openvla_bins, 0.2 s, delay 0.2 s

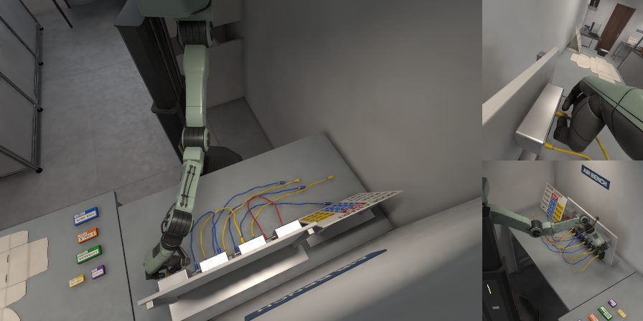R -262 409 826, 16 71 68, -94 32 -13, 6, tips 22 39 128, 24 74 131, 8 53 81, -14 50 72. Base. Camera 1968, -1 -48 -87

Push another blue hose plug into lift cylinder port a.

123 106 128 128 127 127 10 128 128 128 128 128 128 128 127 129 129 128 129 128 128 128
